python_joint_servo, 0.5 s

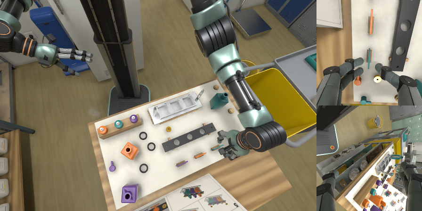R joints -42 8 136 55 -90 -83, 189 -76 196, -3 76 -65, 1 65 76, 126, tips 0 -75 146, 12 74 147, -12 74 147. L joints 26 31 55 27 -85 3, 513 507 89, 0 0 -100, -94 -35 0, 23, tips 0 21 145, 12 -20 146, -12 -20 146. Torso joints 945. Base. Camera 573 203 692, -38 6 -92, 4 100 5
right.servo_j([-0.733, 0.142, 2.373, 0.963, -1.568, -1.447])
right.gripper.move(0.126)
right.move_thumb(0.000, -0.075, 0.146)
right.move_index(0.012, 0.074, 0.147)
right.move_middle(-0.012, 0.074, 0.147)
left.servo_j([0.453, 0.533, 0.956, 0.474, -1.483, 0.059])
left.gripper.move(0.023)
left.move_thumb(0.000, 0.021, 0.145)
left.move_index(0.012, -0.020, 0.146)
left.move_middle(-0.012, -0.020, 0.146)
torso.move(0.945)
base.move(0.000, 0.000, 0.000)

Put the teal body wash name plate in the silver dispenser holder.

right.servo_j([-0.732, 0.140, 2.373, 0.962, -1.569, -1.447])
left.servo_j([0.469, 0.517, 0.896, 0.457, -1.438, 0.041])
left.gripper.move(0.024)
left.move_thumb(0.000, 0.020, 0.145)
